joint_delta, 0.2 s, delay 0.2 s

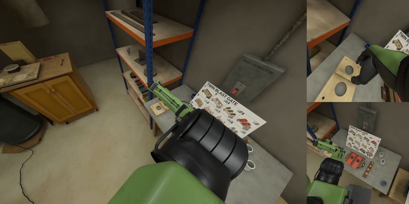R joints 13 38 74 -95 95, 419 -550 125, 0 0 -100, -29 -96 0, 45, tips 15 16 124, 21 76 126, 4 77 125, -12 77 122. Torso joints 912. Base. Head -49 52. Camera 100 -57 801, 41 -47 -78, -75 -66 0

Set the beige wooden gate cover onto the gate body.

R501502503496498500t500500500i500500500m500500500r500501500 T474 B500500500
